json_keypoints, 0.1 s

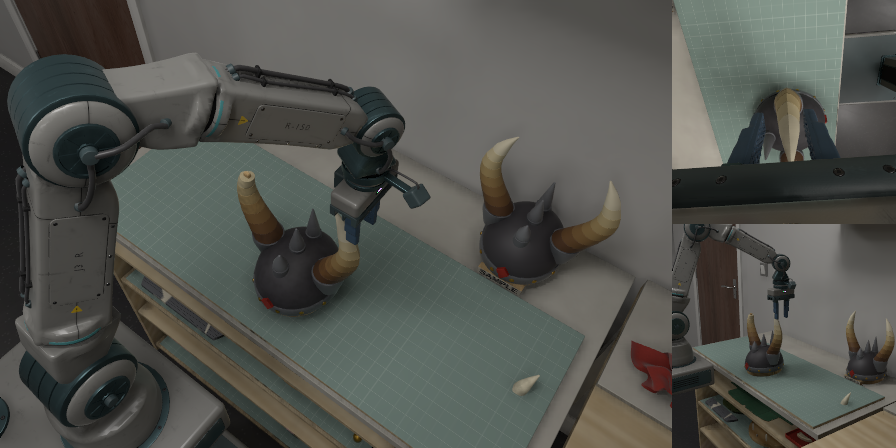R 479 -160 308, 0 0 -100, -100 -1 0, 39. Base. Camera 9 -441 1042, 49 34 -80, 59 -80 2
{"arm": {"points": [478.8, -160.1, 428.2, 508.6, -159.7, 308.3, 450.0, -160.6, 308.1]}, "base": [0.0, 0.0, 0.000]}

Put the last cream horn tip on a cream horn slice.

{"arm": {"points": [488.5, -215.2, 431.1, 518.1, -212.5, 311.2, 459.7, -217.9, 311.0]}, "base": [0.0, 0.0, -0.001]}
